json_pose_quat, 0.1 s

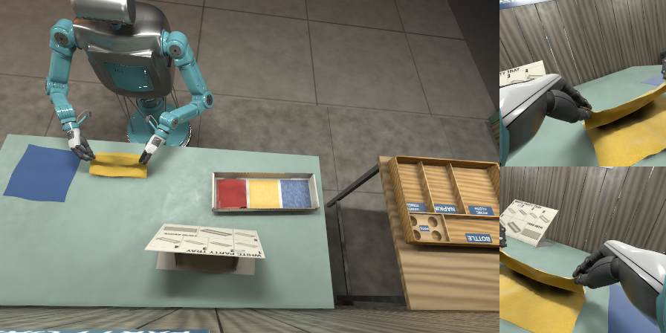R 573 -109 881, 40 53 -75, 88 1 47, 0, tips 14 42 125, 23 48 125, 4 51 126. L 575 113 880, 40 -52 -76, -88 0 -47, 0, tips 13 -40 125, 21 -52 126, 4 -49 125. Base. Camera 1134 469 2076, -42 11 -90, -1 99 13
{"right": {"position": [0.573, -0.109, 0.881], "rotation": [0.023, -0.610, -0.709, -0.354], "gripper": 0.000, "thumb": [0.014, 0.042, 0.125], "index": [0.023, 0.048, 0.125], "middle": [0.004, 0.051, 0.126]}, "left": {"position": [0.575, 0.113, 0.880], "rotation": [0.021, 0.616, -0.707, 0.348], "gripper": 0.000, "thumb": [0.013, -0.040, 0.125], "index": [0.021, -0.052, 0.126], "middle": [0.004, -0.049, 0.125]}, "base": [0.000, 0.000, 0.000]}

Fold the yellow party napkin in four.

{"right": {"position": [0.556, -0.108, 0.867], "rotation": [0.017, -0.601, -0.709, -0.370], "thumb": [0.017, 0.060, 0.118], "index": [0.020, 0.037, 0.120], "middle": [0.005, 0.044, 0.123]}, "left": {"position": [0.557, 0.112, 0.865], "rotation": [0.016, 0.606, -0.706, 0.365], "thumb": [0.017, -0.060, 0.118], "index": [0.020, -0.037, 0.120], "middle": [0.005, -0.045, 0.123]}}
